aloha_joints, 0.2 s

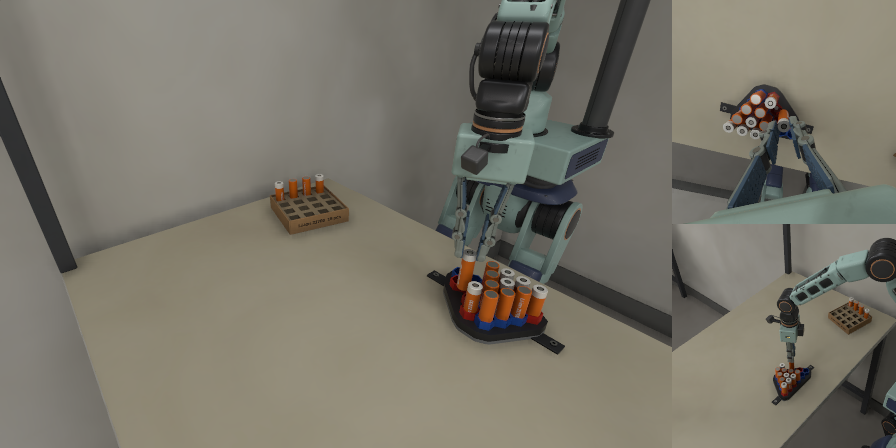R joints -27 32 -5 100 3 48 -10, 489 203 129, 0 -1 -100, 52 -85 1, 20. Torso joints 406. Base. Camera 978 472 462, -54 -68 -50, -78 62 0
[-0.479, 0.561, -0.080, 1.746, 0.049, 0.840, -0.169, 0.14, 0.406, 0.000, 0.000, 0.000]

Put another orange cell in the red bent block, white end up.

[-0.500, 0.579, -0.072, 1.728, 0.051, 0.835, -0.144, 0.08, 0.406, 0.000, 0.000, 0.000]
